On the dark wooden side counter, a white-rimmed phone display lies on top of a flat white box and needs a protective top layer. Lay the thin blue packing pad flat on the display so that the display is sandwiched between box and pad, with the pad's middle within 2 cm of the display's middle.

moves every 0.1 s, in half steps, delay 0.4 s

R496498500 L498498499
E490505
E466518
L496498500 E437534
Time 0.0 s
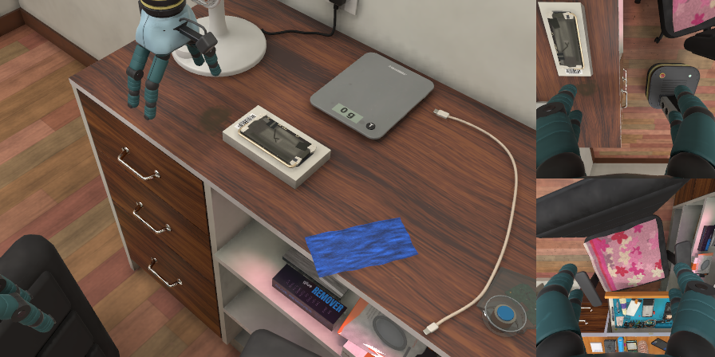C549 R434619301501600500567499574112t519434631i519566631m481566631r481434631e361586295 L465641418499600500433500425111t519566631i519434631m481434631r481566631e418593479

E418544
R496500499 E421543
E445530
hold
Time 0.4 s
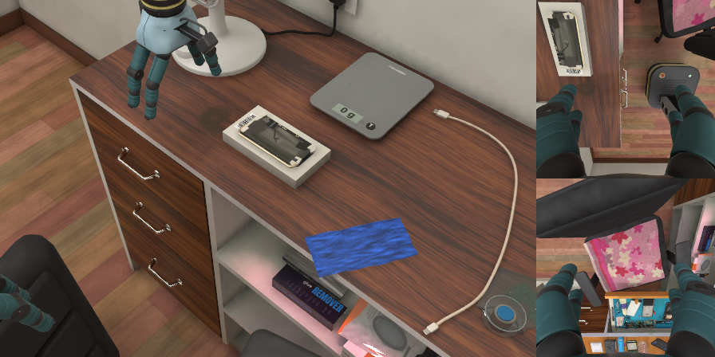C549 R434619301500600500567499574112t519434631i519566631m481566631r481434631e361586295 L465641418499600500433500425111t519566631i519434631m481434631r481566631e419593479

hold
hold
hold
hold
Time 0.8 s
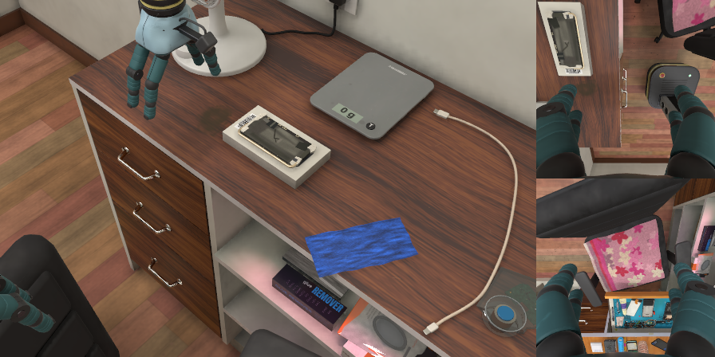C549 R434619301500600500567499574112t519434631i519566631m481566631r481434631e361586295 L465641418499600500433500426111t519566631i519434631m481434631r481566631e418593479

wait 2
L498500494498500500500
L501504480492502500500
L505510458482504501500
L510514432468506501500
L513516404456506501500
L516514377444504504500
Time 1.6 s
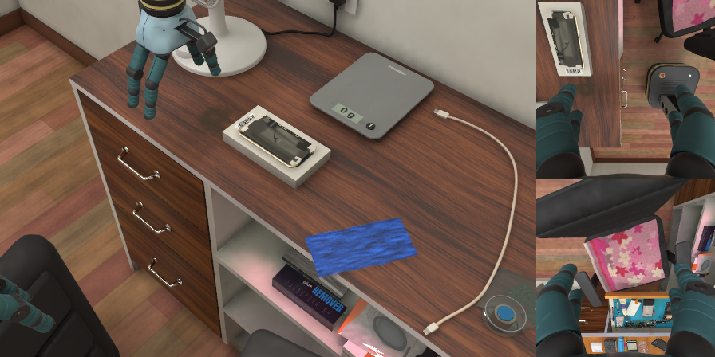C549 R434619301500600500567499574112t519434631i519566631m481566631r481434631e361586295 L465641418499600500433499425111t519566631i519434631m481434631r481566631e419593479

L519508353434502504500
L525498335422498505500
L532486325414492505500
L542472323408482505500
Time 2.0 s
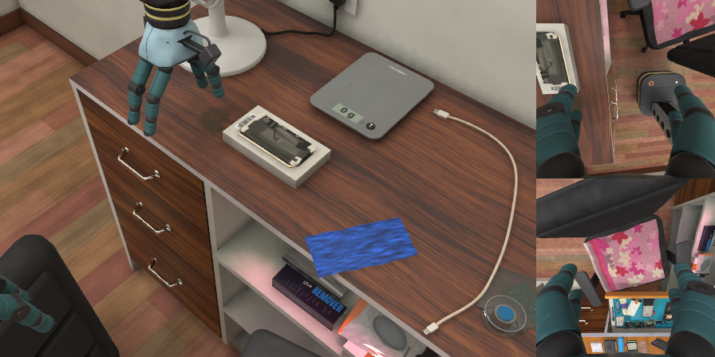C549 R434619301500600500567499574112t519434631i519566631m481566631r481434631e361586295 L467643407498599484431487429111t519566631i519434631m481434631r481566631e422595478

L556462326406470505500
L575458339406458507500
L593462359410444509500
L612474386416432511500
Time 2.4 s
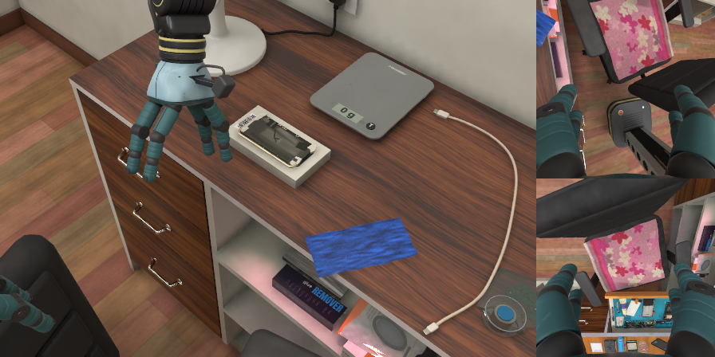C549 R434619301500600500567499574112t519434631i519566631m481566631r481434631e361586295 L471644379494583445432456441111t519566631i519434631m481434631r481566631e430600472

L627494416424420515500
L634518448435410518500e536562429
L631544476447402522500e531564421
L618574500461398523500
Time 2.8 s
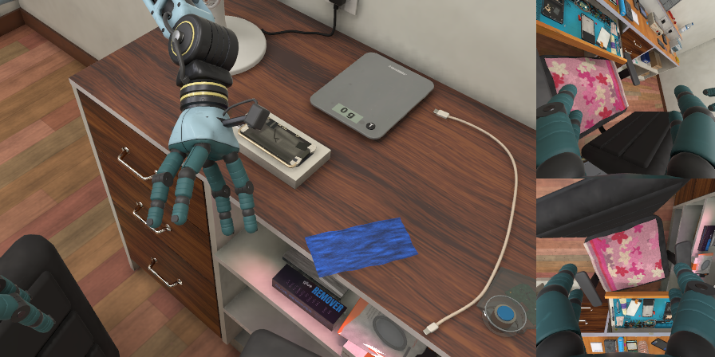C549 R434619301500600500567499574112t519434631i519566631m481566631r481434631e361586295 L486636346511538408449423462111t519566631i519434631m481434631r481566631e440610461

L597602525475396527500
L569620542485396529500
L544624555491398530500e509556406
L520620561491400532500e505548402
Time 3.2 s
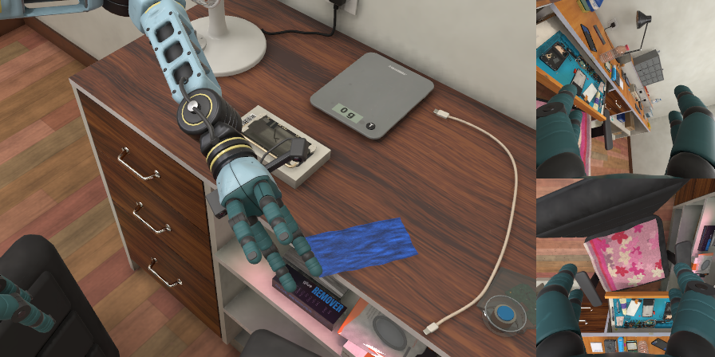C549 R434619301500600500567499574112t519434631i519566631m481566631r481434631e361586295 L508637337549509413472407475111t519566631i519434631m481434631r481566631e445618452

L500602560487402532500e501540398
L484584557485406529500e497534396
L470564547483412523500e495524400
L459546539485420517500e491516406
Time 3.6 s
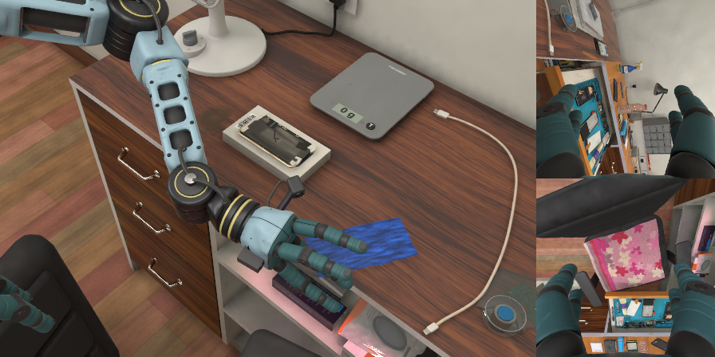C549 R434619301500600500567499574112t519434631i519566631m481566631r481434631e361586295 L524656344588512455503402479111t519566631i519434631m481434631r481566631e447629438

L453532532488432512500e489512418
L453518524492444508500e490506432
L459512517496458506500e490504448
L472504511498472504500
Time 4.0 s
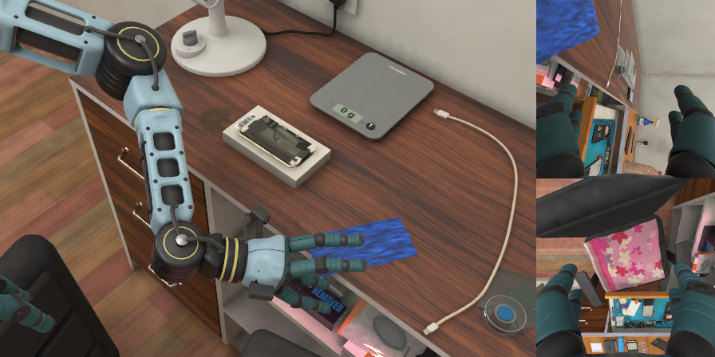C549 R434619301500600500567499574112t519434631i519566631m481566631r481434631e361586295 L523672355596527505527404497111t519566631i519434631m481434631r481566631e447635422

L484500507
L492498502
hold
hold
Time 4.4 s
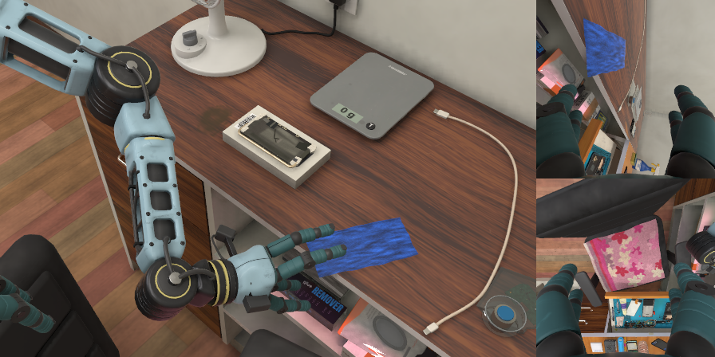C549 R434619301500600500567499574112t519434631i519566631m481566631r481434631e361586295 L516677360587533536531406513111t519566631i519434631m481434631r481566631e446636411

hold
hold
L496498500
L494496500
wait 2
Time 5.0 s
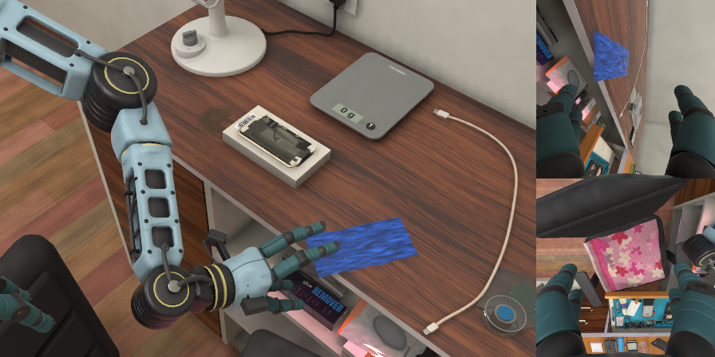C549 R434619301500600500567499574112t519434631i519566631m481566631r481434631e361586295 L514678361584534541531406515111t519566631i519434631m481434631r481566631e446636408

hold
L498500500t500498500i500502500m500502500r500498500
L498504500t500495501i500507502m500507502r500493502
L498508500t500496500i500504500m500504500r500496500
L500512500t500493502i500511503m500511503r500489503
L500514502t500497499i500502499m500502499r500498499
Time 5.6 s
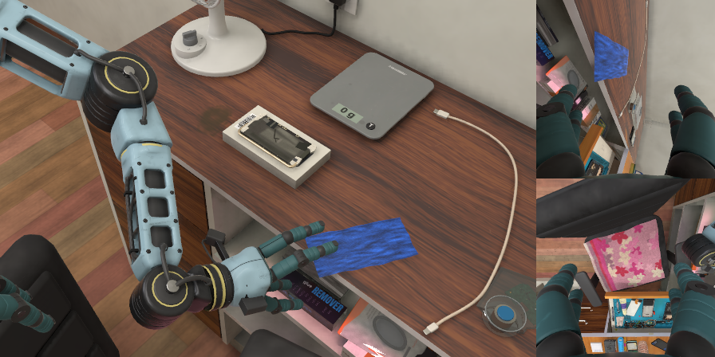C549 R434619301500600500567499574112t519434631i519566631m481566631r481434631e361586295 L514678361584534541531406515111t519566631i519434631m481434631r481566631e446636409

L502514502t500497499i500502499m500502499r500498499
L502514504t500498499i500500498m500500498r500500498
L504514504t500495500i500507499m500507499r500493499
L502516504t500495500i500504500m500504500r500496500
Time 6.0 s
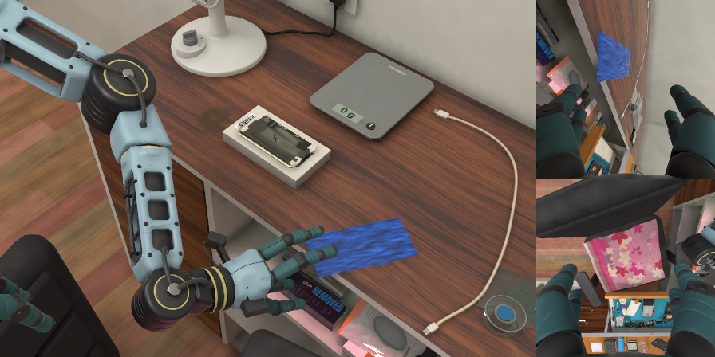C549 R434619301500600500567499574112t519434631i519566631m481566631r481434631e361586295 L514680361584534541531406515102t519560632i519441633m481441633r481559633e445637408

L502518502t500490500i500509500m500509500r500491500
L502520502t500496501i500506501m500506501r500494501
L502522502t500490501i500517501m500517501r500483501
L502522502t500492500i500508500m500508500r500492500
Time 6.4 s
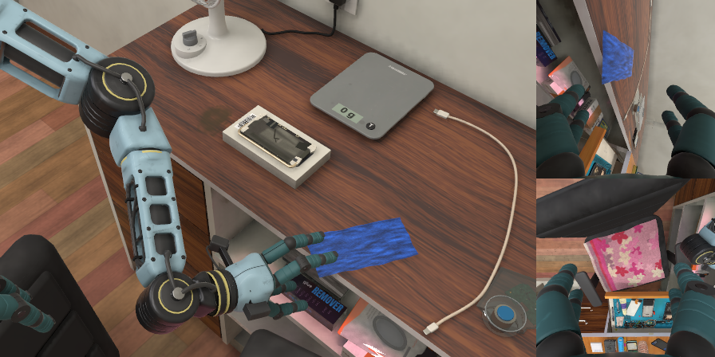C549 R434619301500600500567499574112t519434631i519566631m481566631r481434631e361586295 L515683362584534541531406515094t519556631i519445631m481445631r481555631e444638407

L504520504t500498500i500503500m500503500r500497500
L504518504t500490498i500514498m500514498r500486498
L504518502t500493499i500508499m500508499r500492499
L502516502t500490499i500510499m500510499r500490499
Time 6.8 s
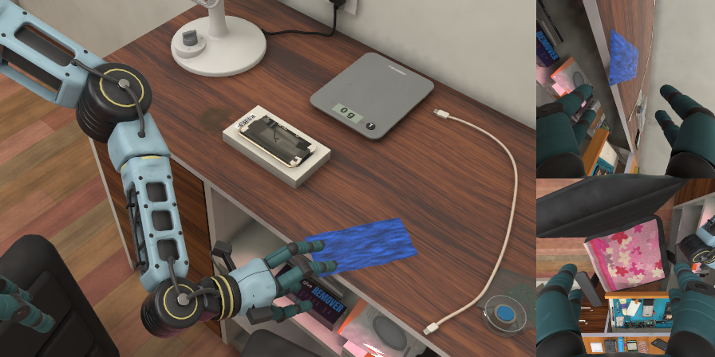C549 R434619301500600500567499574112t519434631i519566631m481566631r481434631e361586295 L516687362584534541531406515075t519547632i519455632m481455632r481545632e443639406

L502516502t500494500i500507499m500507499r500493499
L502516502t500487498i500519496m500519496r500481496
L502516504t500495500i500505500m500505500r500495500
L502514502t500495501i500503501m500503501r500497501
